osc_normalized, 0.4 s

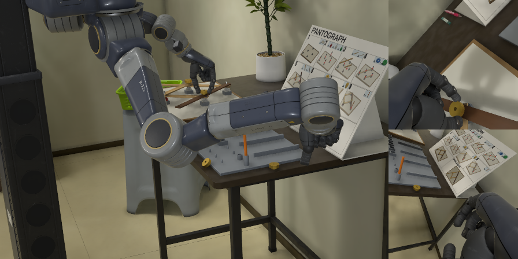R 359 -522 134, 6 30 -95, 70 67 26, 16, tips 18 25 107, 17 68 108, 6 43 74, -10 40 66, -22 39 60. L 518 267 68, 1 2 -100, -96 29 0, 9, tips 9 -30 125, 20 -62 126, 7 -45 70, -10 -42 62, -21 -41 56. Base. Camera -366 -1539 629, 40 86 -33, 90 -44 -6

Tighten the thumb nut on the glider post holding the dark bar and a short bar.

[0.000, 0.000, 0.000, 0.000, 0.000, 0.000, 0.66, 0.000, 0.000, 0.000, 0.000, 0.000, 0.000, 0.000, 0.000, 0.000, 0.000, 0.000, 0.000, 0.000, 0.000, 0.000, 0.000, 0.000, 0.000, 0.000, 0.000, 0.000, 1.00, -0.014, -0.020, -0.001, 0.016, 0.022, 0.000, 0.000, 0.000, 0.000, 0.000, 0.000, 0.000, 0.000, 0.000, 0.000, 0.000, 0.000, 0.000]
